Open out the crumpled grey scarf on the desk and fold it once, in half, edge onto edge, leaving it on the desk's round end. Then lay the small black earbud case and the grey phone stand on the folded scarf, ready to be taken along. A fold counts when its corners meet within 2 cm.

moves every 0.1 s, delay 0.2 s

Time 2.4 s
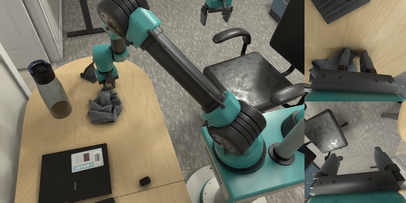C551 R568645476499600500403499477094 L450715444500600500591500542030

hold
L500503500500500500491
L500503500500500500470
hold
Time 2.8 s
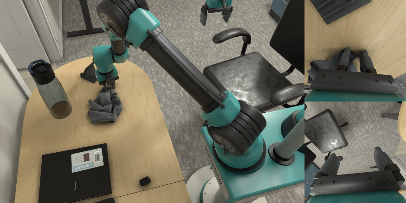C551 R568645476499600500403499477094 L449715444500600500590500543030

hold
hold
hold
hold
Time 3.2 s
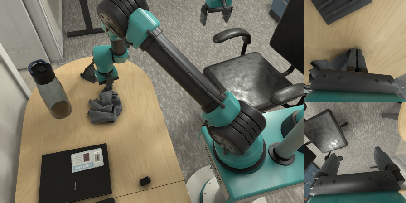C551 R568645476499600500403499477094 L449715444499600500590501543002

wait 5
R499501499499502500500 L501497500
R497502498498504500500 L501489500
R495503495496507499500 L500475500
R493504493495510499500 L501464500501500500500
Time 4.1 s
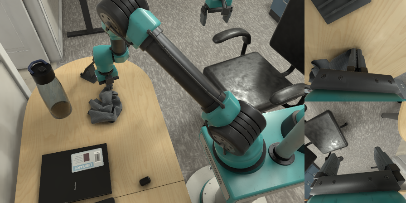C551 R568646476500600499402499479094 L450714444500600500590500543002

R489505491494511499500 L502455502502500501500
R486507488492512500500 L502449503502500501500
R484508486491512501500 L503447505503500501500
R483508486491512501500 L504447507505500502500
